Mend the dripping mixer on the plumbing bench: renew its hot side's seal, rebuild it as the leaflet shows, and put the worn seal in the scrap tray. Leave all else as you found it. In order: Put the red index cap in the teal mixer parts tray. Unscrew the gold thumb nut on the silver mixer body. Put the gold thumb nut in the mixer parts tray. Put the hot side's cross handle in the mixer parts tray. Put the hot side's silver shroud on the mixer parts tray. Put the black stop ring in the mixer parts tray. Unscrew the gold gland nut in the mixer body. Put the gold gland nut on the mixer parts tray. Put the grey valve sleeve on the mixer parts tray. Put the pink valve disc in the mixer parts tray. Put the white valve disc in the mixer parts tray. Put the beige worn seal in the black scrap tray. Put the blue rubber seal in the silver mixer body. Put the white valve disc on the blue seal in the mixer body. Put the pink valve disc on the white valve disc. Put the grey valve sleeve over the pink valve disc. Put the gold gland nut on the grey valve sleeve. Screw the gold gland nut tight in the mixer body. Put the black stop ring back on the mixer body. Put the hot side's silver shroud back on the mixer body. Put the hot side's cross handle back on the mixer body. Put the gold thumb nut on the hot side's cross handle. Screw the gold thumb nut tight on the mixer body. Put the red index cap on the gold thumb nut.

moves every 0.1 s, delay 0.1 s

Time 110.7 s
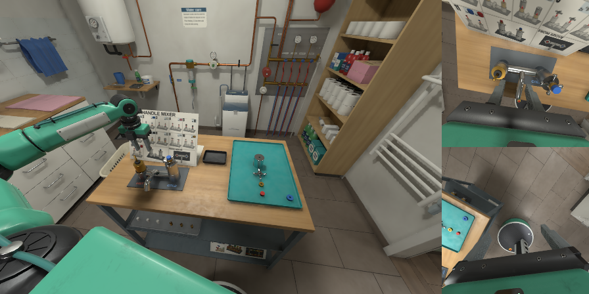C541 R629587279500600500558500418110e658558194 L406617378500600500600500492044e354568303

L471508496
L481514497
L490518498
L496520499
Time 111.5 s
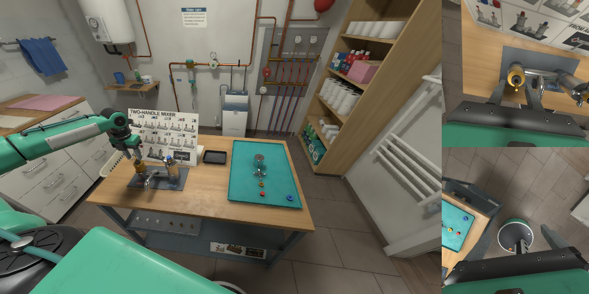C541 R629587279500600500558500418110e658558194 L394630377500600500600500492044e350565295

L500513500
L500508499
L500505498
L500503498
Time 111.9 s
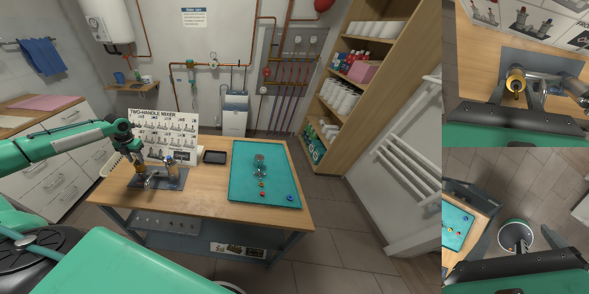C541 R629587279500600500558500418110e658558194 L394636377499600500600501492044e351566296

L500501499
hold
L500499499500500500494
hold
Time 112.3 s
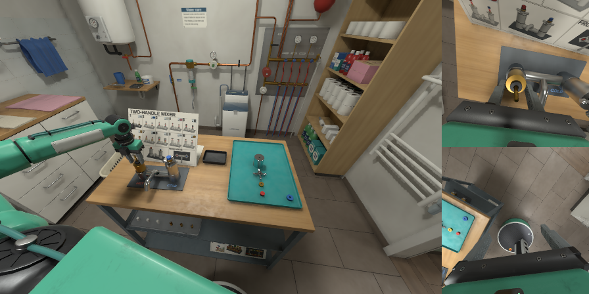C541 R629587279500600500558500418110e658558194 L394637377499600500600501492041e351566296

L500499499500500500494
hold
L500499499500500500494
hold
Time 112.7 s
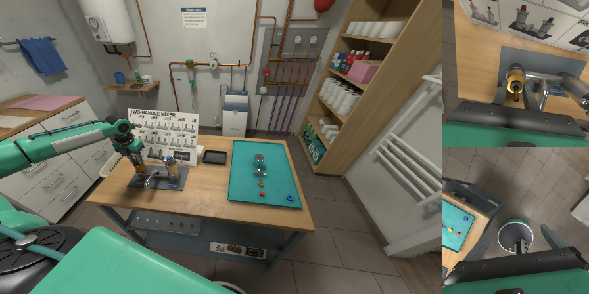C541 R629587279500600500558500418110e658558194 L394637377500600500600500492026e351566296

L500499499500499500494
hold
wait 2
L500499499500501500494
hold
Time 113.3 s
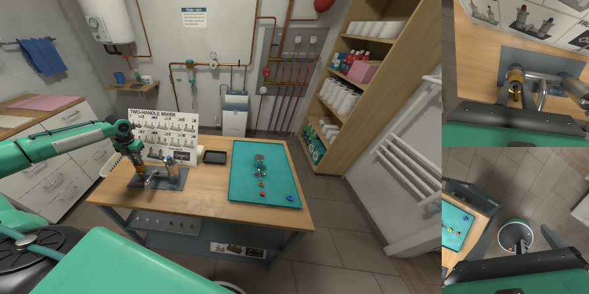C541 R629587279500600500558500418110e658558194 L394637377500600500600500493025e351566296

L499498499
L499497499
L499496499
L499496499
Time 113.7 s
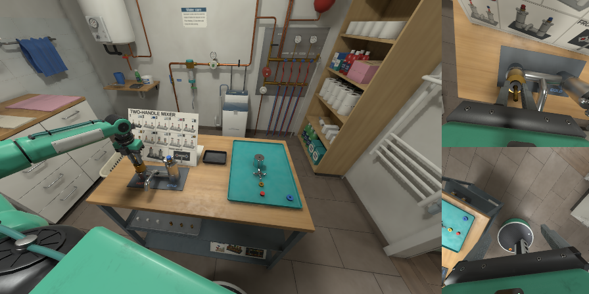C541 R629587279500600500558500418110e658558194 L394636377500600500600500492025e351566296

L499497499
L499497499
hold
hold
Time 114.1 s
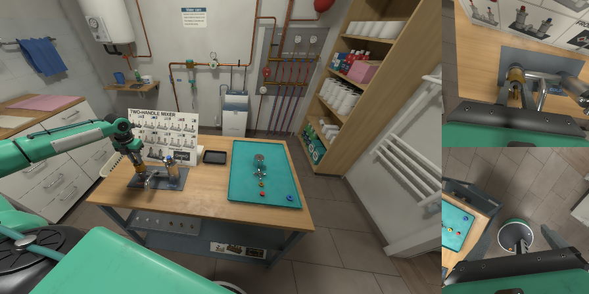C541 R629587279500600500558500418110e658558194 L394635377500600500600500492025e351566296

hold
L499495499
L499491499
L499489499
L499487499
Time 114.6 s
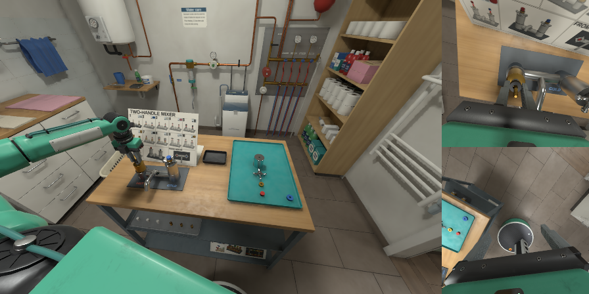C541 R629587279500600500558500418110e658558194 L394634377500600500600500492025e351565296

L499486499
L500486499
L500486499
L500486499
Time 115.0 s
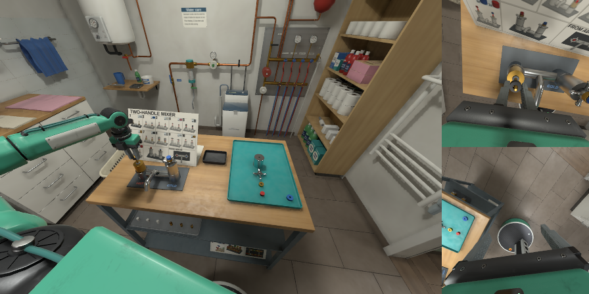C541 R629587279500600500558500418110e658558194 L394628377500600500600500492025e350565295

L500486499
L500485499
L502482498
L506480498
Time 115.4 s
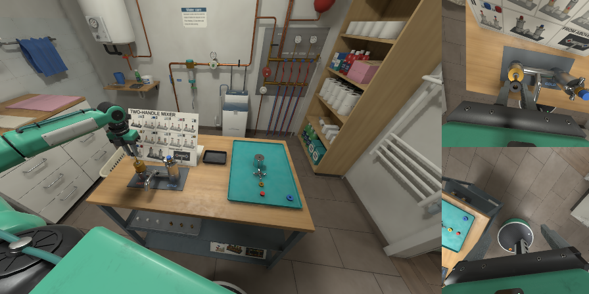C541 R629587279500600500558500418110e658558194 L394623377500600500600500492025e350564295

L514484496
L523490494
L535496492e506503512
L543499490
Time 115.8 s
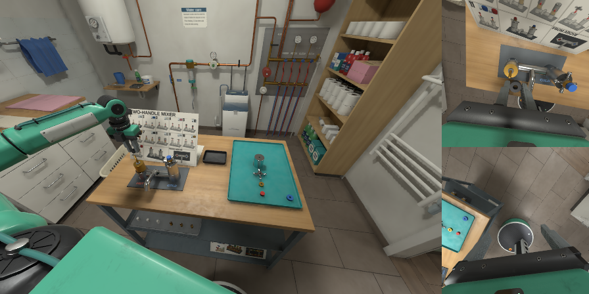C541 R629587279500600500558500418110e658558194 L400616376500600500600500492025e351565297

L550500488
L553500488
L554499488e517511527
Re501503503 L554499488
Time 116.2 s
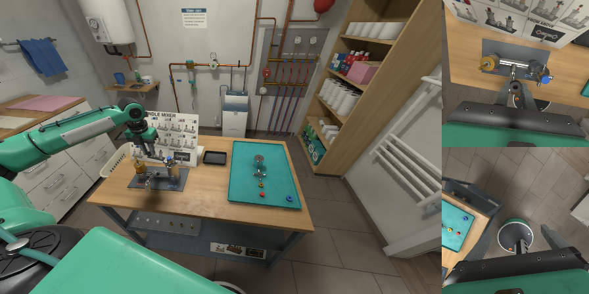C541 R629588279500600500558500418110e658558194 L420618372499600500600501492025e356570305

L554500488
L553503488
L553506489e529513532
L553509489
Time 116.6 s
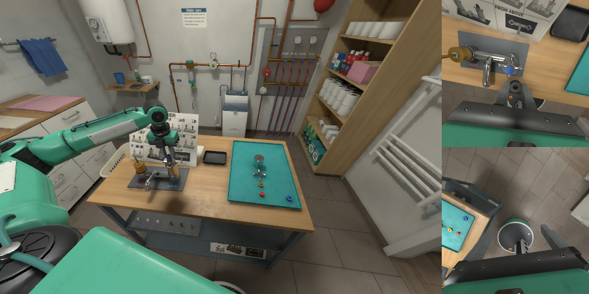C541 R629588279500600500558500418110e657559194 L444618367499600500600501492025e366576318

L553511489
L552514488
L550517488
L550518488
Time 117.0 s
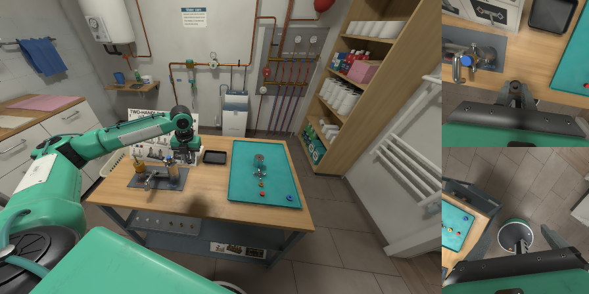C541 R629587279500600500558500418110e657559194 L466622363499600500600501492025e380581331

L550518488
L550519489e543515519
L550519489
L549519489
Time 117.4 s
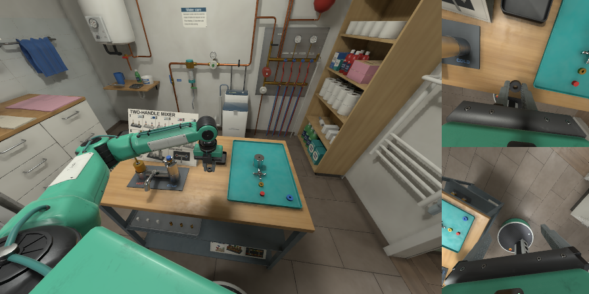C541 R629587279500600500558500418110e657559194 L488631358499600500600501492025e398589341

L549519489
L549519490
L545522490
L538526491e536513502
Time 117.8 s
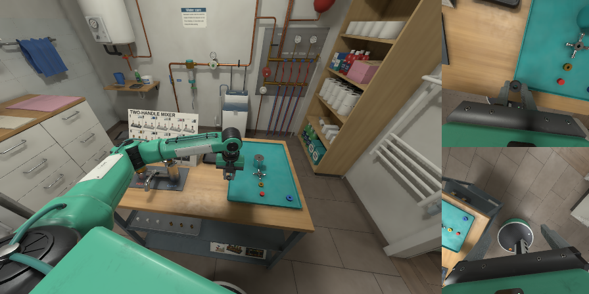C541 R629587279500600500558500418110e657559194 L510639354499600500600501492025e418596346

L526531493
L514533496
L505530498
L500524499
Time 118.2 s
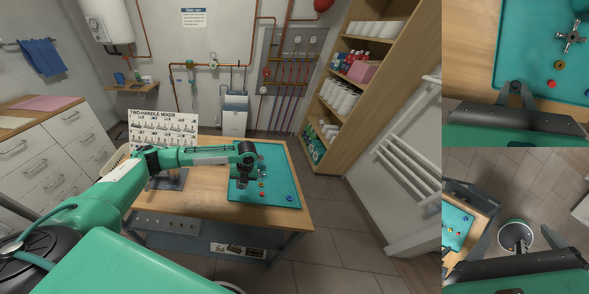C541 R629588279500600500558500418110e657559194 L522653351499600500600501492025e430602345

L498516499
L498510499
L499506500
L500504500
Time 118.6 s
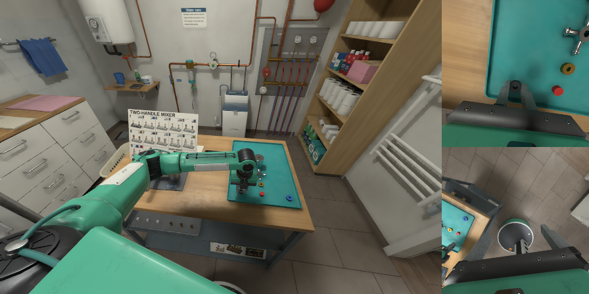C541 R629587279500600500558500418110e657559194 L523661351499600500600501492025e430606344

L499502500
L499503499
L499503499
L499503499
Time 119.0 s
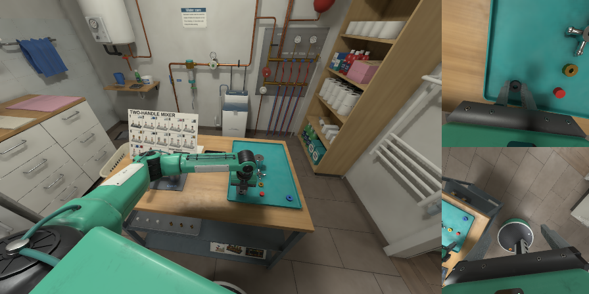C541 R629588279500600500558500418110e657559194 L523663351499600500600501492025e430607343

hold
hold
hold
L499499500500500500519
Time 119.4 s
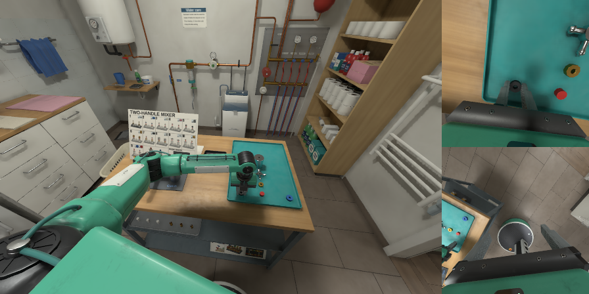C541 R629588279500600500558500418110e657559194 L523664351500600500600500492025e430607343

hold
hold
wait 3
L498495499
L498489499
